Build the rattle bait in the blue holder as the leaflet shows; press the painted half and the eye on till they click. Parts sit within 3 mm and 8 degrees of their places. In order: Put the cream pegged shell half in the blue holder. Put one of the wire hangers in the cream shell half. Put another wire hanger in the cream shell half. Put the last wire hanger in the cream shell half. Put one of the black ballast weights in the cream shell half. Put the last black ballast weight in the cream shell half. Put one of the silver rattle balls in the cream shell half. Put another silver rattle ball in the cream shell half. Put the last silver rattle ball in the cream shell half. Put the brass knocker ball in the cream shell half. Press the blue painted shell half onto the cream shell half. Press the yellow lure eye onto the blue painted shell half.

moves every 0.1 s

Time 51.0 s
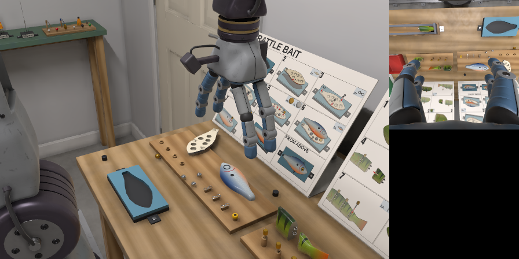C530 R515581388500600500451500587126t518426647i518574647m482574647r482426647e428497357

hold
R500502500
R501506500e500506500
R501512501e500513501
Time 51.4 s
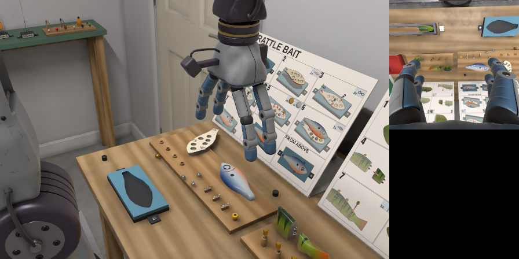C530 R515583388500600500451500587126t518426647i518574647m482574647r482426647e429498357

R501517501e500519501
R500521500e500521501
R500527500e501521501
R500526500e501521501
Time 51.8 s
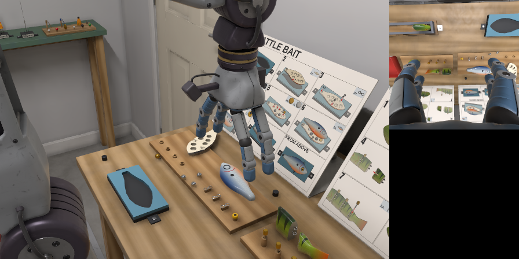C530 R515593388500600500451500587126t518426647i518574647m482574647r482426647e429506357

R500522500e500521501
R499520500e499521500
R499520500e499521500
R500519500e499521500
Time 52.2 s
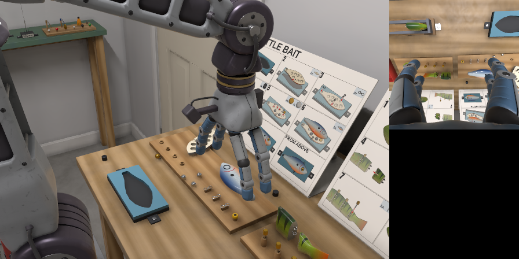C530 R515602388500600500451500587126t518426647i518574647m482574647r482426647e429516358

R500519499e499521500
R500520499e499521500
R499521500e500521500
R499521500e500521500
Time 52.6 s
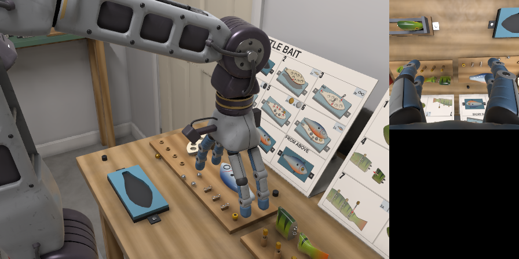C530 R515611388500600500451500587126t518426647i518574647m482574647r482426647e428525358

R500521500e500521500
R500521500e500521500
R500520500e500521500
R500520500e500521500
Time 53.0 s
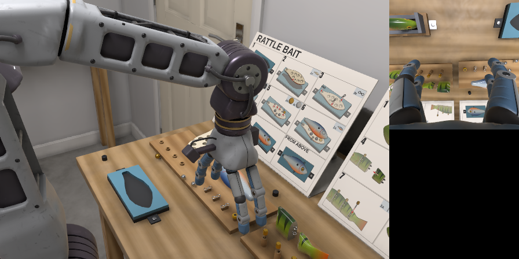C530 R515620388500600500451500587126t518426647i518574647m482574647r482426647e428534358

R500519500e499521500
R500515500e499521499
R500509500e499515499
hold
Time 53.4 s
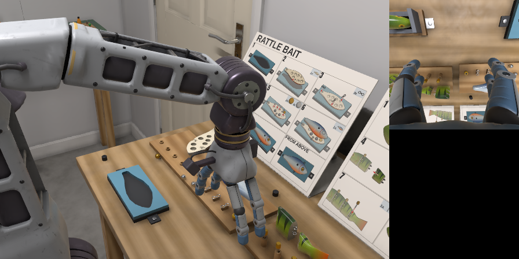C530 R515626388500600500451500587126t518426647i518574647m482574647r482426647e428542357

hold
hold
hold
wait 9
R500499500
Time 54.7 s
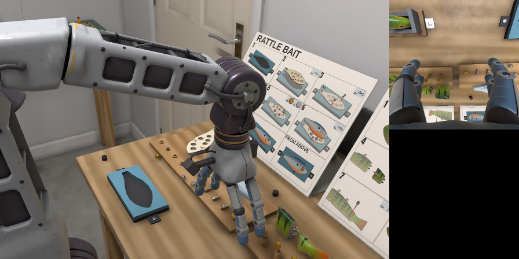C530 R515626388500600500451500587126t518426647i518574647m482574647r482426647e428542357

R500491503500499500500t500504500i500496500m500496500r500504500
R499484509500498500500t500507500i500493500m500493500r500507500
R497484524500497500500t500510500i500490500m500490500r500510500
R495490538500496500500t500510500i500490500m500490500r500510500
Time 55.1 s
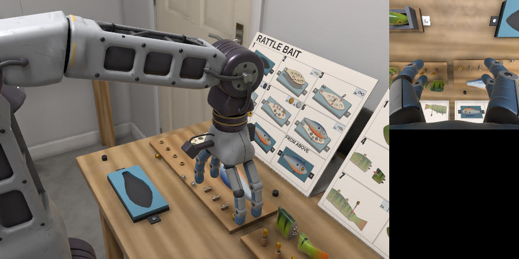C530 R514620396500600500448500585114t518435647i518565647m482565647r482435647e429542357

R495495547500494500500t500509500i500490500m500490500r500510500
R495498551500493500500t500507500i500489500m500489500r500511500
R494500552501493501500t500505500i500489500m500489500r500511500
R494501552501494501500t500505500i500489500m500489500r500511500
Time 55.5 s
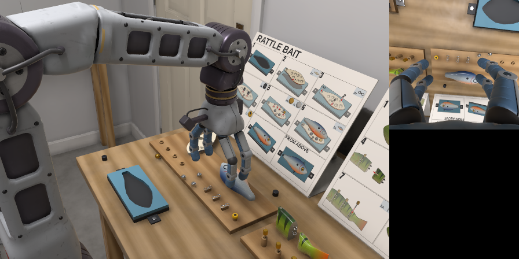C530 R512619417500600499440501580092t518444647i518552647m482552647r482448647e437541359

R494501553501494500500t500506499i500489498m500489498r500511498
R493501553501493500500t500507500i500489494m500489494r500511494
R492500552501493500500t500508500i500489489m500489489r500511489
R493501552501494500500t500509497i500495493m500495493r500505493
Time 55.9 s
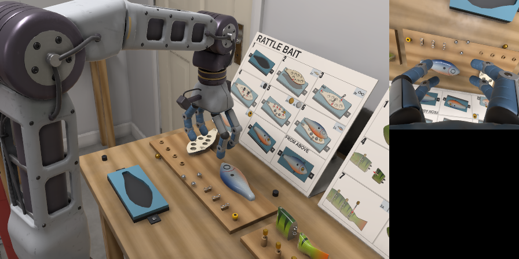C530 R508619440500600499432501574068t518453647i518537639m482537639r482463639e447541368

R493501552501494500500t500509494i500496493m500496493r500504493
R493501552501493501500t500509491i500498496m500498496r500502496
R494501552501493501500
R495506551501494500500t500504494
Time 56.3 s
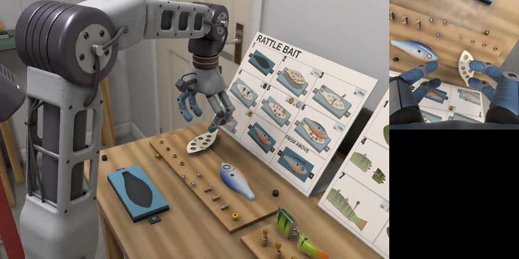C530 R505619463500600499425500566055t518464638i518534634m482534634r482466634e455544382

R495518543501494500500t500503498i500498499m500498499r500502499
R496531533501494500500t500505501i500490497m500490497r500510497
R498536518501494500500t500500499i500501500m500501500r500499500
R499534506501495500500t500499498i500503501m500503501r500497501
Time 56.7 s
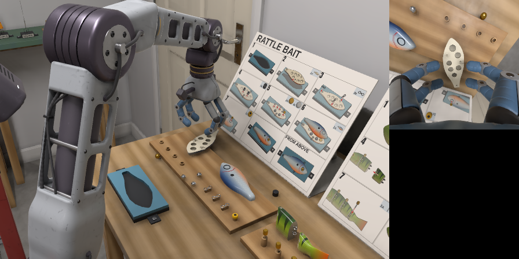C530 R504632475500600499420500560048t518467636i518531633m482531633r482469633e460548394

R500526500501497500500t500498497
R500517499
R500509499
R500504500
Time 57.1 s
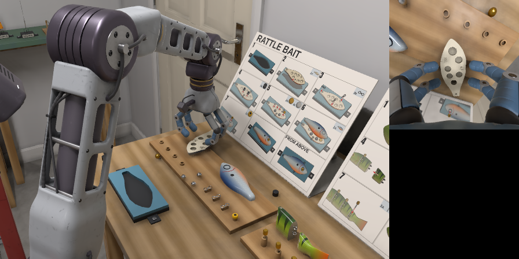C530 R504639475500600500419500558053t518465634i518535634m482535634r482465634e461548396

hold
hold
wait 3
R501506499499499500500
R501511498
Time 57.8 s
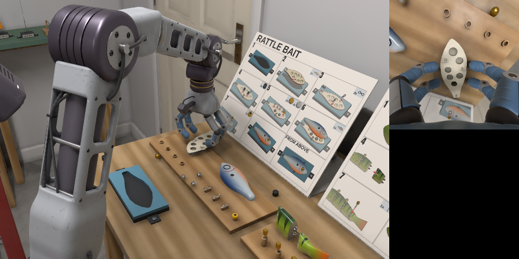C530 R504641475500600499418500557053t518465634i518535634m482535634r482465634e461548396

R501511498
R500507499
R500504500
hold
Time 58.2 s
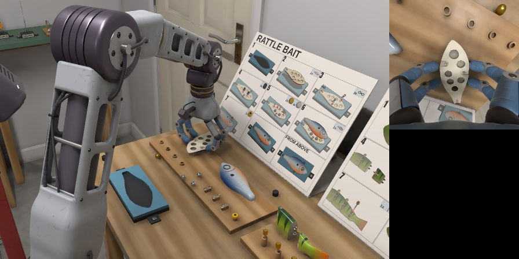C530 R504644474500600499418500557053t518465634i518535634m482535634r482465634e461549397

hold
R500501500t500502498i500498498m500498498r500502498
R500502500t500506496i500495496m500495496r500505496
R500503500t500505497
Ri500496498m500496498r500504498
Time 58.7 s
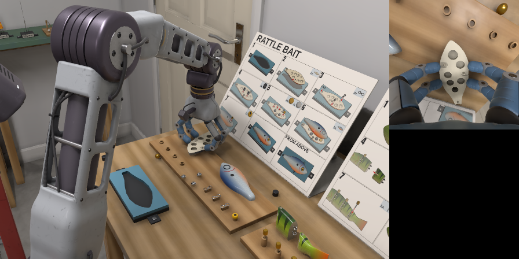C530 R504644474500600499418500557046t518469631i518531631m482531631r482469631e461549397

Rt500497502i500501500m500501500r500501500
Rt500499502i500497499m500496499r500504499
Rt500502501i500495498m500494498r500506498
R500500500m500493498
R500494500500499500500
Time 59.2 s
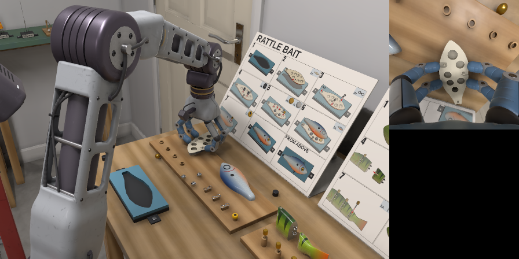C530 R504644474500600499418500557046t518468633i518530630m482530630r482470631e461549397

R499486498500497500500
R492482490500491500500r500507498
R485483481500486500500
R481488474500484500500
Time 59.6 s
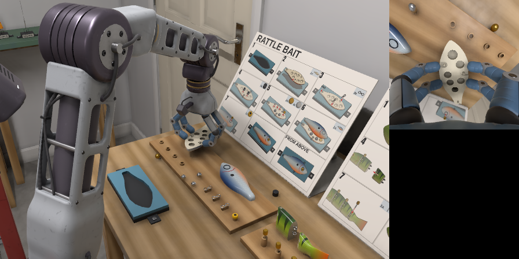C530 R501638470500600500412500547046t518468633i518530630m482530630r482470631e458546391

R479494471500483500500
R477498471500483500500
R477499471500483500500
R478500471499483500500
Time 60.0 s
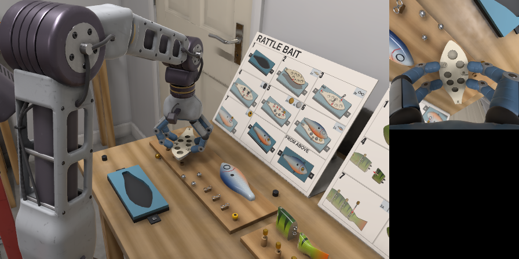C530 R491636458501600500403501523046t518468633i518530630m482530630r482470631e450543378

R479500470499483500500
R479500470500483501500
R478499470500483501500
R478500471499483500500
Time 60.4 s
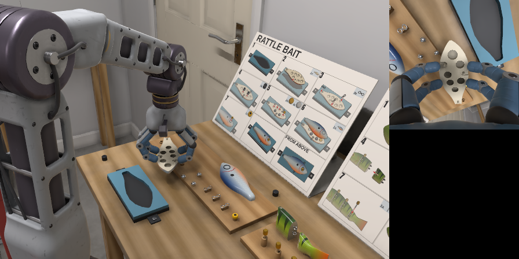C530 R482636444500600500400500497046t518468633i518530630m482530630r482470631e443541364

R478500470499483500500
R478500470500483500500
R478501470500483500500
R480504472499483501500
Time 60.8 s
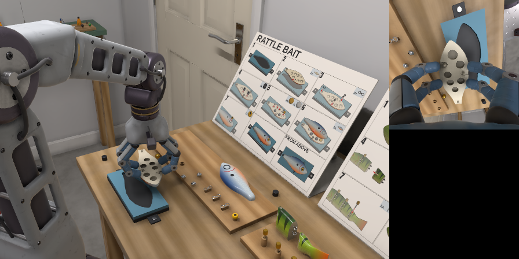C530 R472636431501600500404501471046t518469633i518530630m482530630r482470631e437542349

R483507476499485501500
R489510485500490500500
R495510494500494500500
R498507499
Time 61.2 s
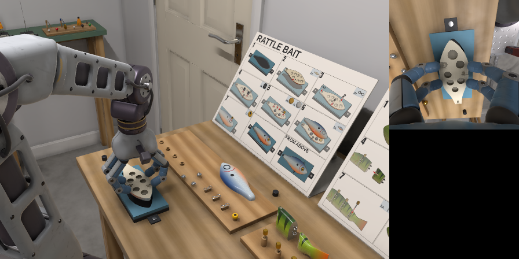C530 R467640424501600500410501455046t518469633i518530630m482530630r482470631e434544342

R500503500
R500501500i500496500
hold
R500500500
